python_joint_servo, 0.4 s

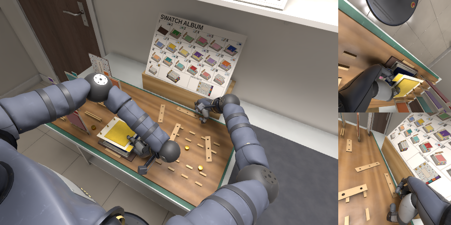R joints 66 27 -73 60 91 -50 -20, 666 -108 64, -10 13 -99, 70 71 2, 18, tips 17 24 107, 17 69 108, 6 44 74, -10 40 66, -22 39 59. L joints 78 -7 -118 84 77 -115 -6, 396 84 81, 20 98 -2, 3 1 100, 1, tips 16 -38 124, 24 -55 125, 7 -54 125, -10 -43 56, -22 -42 51. Torso joints 707. Base. Camera 92 -241 748, 58 29 -76, 48 -87 3
right.servo_j([1.158, 0.476, -1.281, 1.049, 1.581, -0.875, -0.352])
right.gripper.move(0.018)
right.move_thumb(0.017, 0.024, 0.107)
right.move_index(0.017, 0.069, 0.108)
right.move_middle(0.006, 0.044, 0.074)
right.move_ring(-0.010, 0.040, 0.066)
right.move_little(-0.022, 0.039, 0.059)
left.servo_j([1.367, -0.121, -2.056, 1.473, 1.336, -2.006, -0.101])
left.gripper.move(0.001)
left.move_thumb(0.016, -0.038, 0.124)
left.move_index(0.024, -0.055, 0.125)
left.move_middle(0.007, -0.054, 0.125)
left.move_ring(-0.010, -0.043, 0.056)
left.move_little(-0.022, -0.042, 0.051)
torso.move(0.707)
base.move(0.000, 0.000, 0.000)

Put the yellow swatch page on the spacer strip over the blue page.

right.servo_j([1.158, 0.475, -1.281, 1.048, 1.581, -0.875, -0.352])
right.move_middle(0.006, 0.043, 0.073)
right.move_little(-0.021, 0.039, 0.059)
left.servo_j([1.339, -0.109, -2.037, 1.461, 1.303, -2.003, -0.118])
left.gripper.move(0.000)
left.move_thumb(0.016, -0.056, 0.117)
left.move_index(0.022, -0.048, 0.122)
left.move_middle(0.006, -0.043, 0.119)
left.move_ring(-0.011, -0.043, 0.056)
base.move(0.000, 0.000, 0.001)
